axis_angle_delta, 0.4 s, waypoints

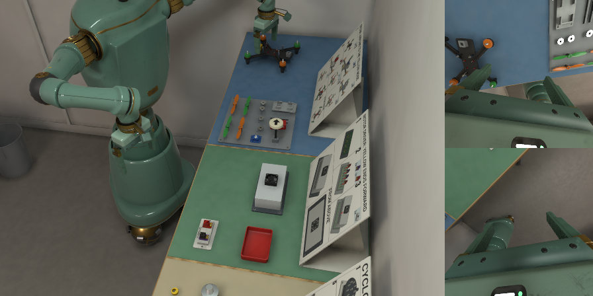R 539 -435 1066, 0 0 -100, 0 -100 0, 110. L 480 348 1042, 0 0 -100, 0 -100 0, 110. Base. Camera 1361 -1038 2006, -46 56 -68, 80 60 -4

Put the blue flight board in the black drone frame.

right position: 0.0 0.0 0.0
left position: 0.0 0.0 0.0
base: 4.5 -1.9 0.0
